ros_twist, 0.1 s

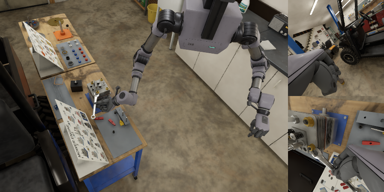R 303 -595 155, 21 -98 -1, -13 -2 -99, 0, tips 16 42 123, 21 52 124, 5 50 124, -12 43 55, -28 40 51. L 436 359 270, 32 -14 -94, -94 9 -34, 0, tips 21 -44 80, 20 -47 125, 5 -44 74, -11 -40 66, -27 -37 60. Base. Camera 1048 -277 1256, -62 -1 -78, -12 99 9

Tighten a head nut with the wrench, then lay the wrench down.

right_twist: {linear: {x: -0.005, y: 0.003, z: 0.007}, angular: {x: 0.17, y: 0.07, z: 0.02}}
right_gripper: {position: 0.000}
right_thumb: {thumb_x: 0.000, thumb_y: 0.000, thumb_z: 0.000}
right_index: {index_x: 0.000, index_y: 0.000, index_z: 0.000}
right_middle: {middle_x: 0.000, middle_y: 0.000, middle_z: 0.000}
right_ring: {ring_x: 0.000, ring_y: 0.000, ring_z: 0.000}
right_little: {little_x: 0.000, little_y: 0.000, little_z: 0.000}
left_twist: {linear: {x: 0.000, y: 0.000, z: 0.000}, angular: {x: 0.00, y: 0.00, z: 0.00}}
left_gripper: {position: 0.000}
left_thumb: {thumb_x: 0.000, thumb_y: 0.000, thumb_z: 0.000}
left_index: {index_x: 0.000, index_y: 0.000, index_z: 0.000}
left_middle: {middle_x: 0.000, middle_y: 0.000, middle_z: 0.000}
left_ring: {ring_x: 0.000, ring_y: 0.000, ring_z: 0.000}
left_little: {little_x: 0.000, little_y: 0.000, little_z: 0.000}
cmd_vel: {linear: {x: 0.000, y: 0.000}, angular: {z: 0.00}}
